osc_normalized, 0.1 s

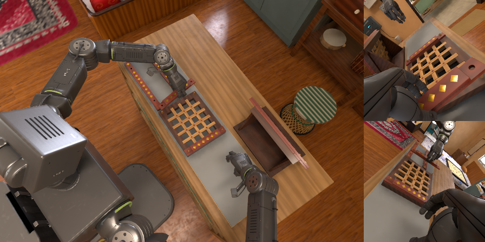R 458 -266 165, -1 0 -100, 40 92 0, 39, tips 12 13 105, 20 65 105, 5 66 105, -8 34 55, -18 33 50. L 537 142 98, 0 1 -100, -1 100 1, 26, tips 12 -22 106, 19 -61 105, 2 -61 104, -8 -34 55, -17 -33 50. Base. Camera 215 -252 1041, 24 27 -93, 74 -68 -1

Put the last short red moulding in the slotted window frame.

[0.000, 0.000, 0.000, 0.000, 0.000, 0.000, 0.03, 0.000, 0.000, 0.000, 0.000, 0.000, 0.000, 0.000, 0.000, 0.000, 0.000, 0.000, 0.000, 0.000, 0.000, 0.000, -0.011, -0.028, -0.033, -0.001, 0.002, -0.032, 0.72, 0.000, 0.000, 0.000, 0.000, 0.000, 0.000, 0.000, 0.000, 0.000, 0.000, 0.000, 0.000, 0.000, 0.000, 0.000, 0.000, 0.000, 0.000]
